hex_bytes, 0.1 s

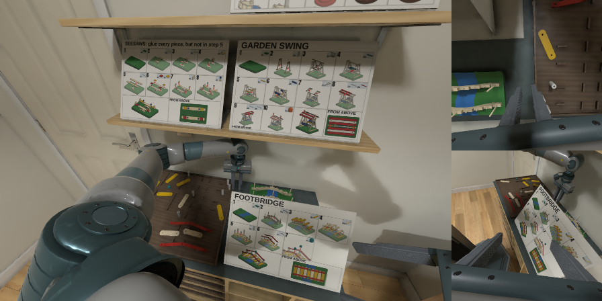R 271 404 122, -53 71 47, 66 0 75, 113. L 55 655 572, 0 100 -3, -99 0 10, 22. Base. Head 42 36. Camera 747, 0 59 81, 100 0 0

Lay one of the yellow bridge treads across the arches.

8008008008008008001EE8988C384981A834753D4A800800800800800
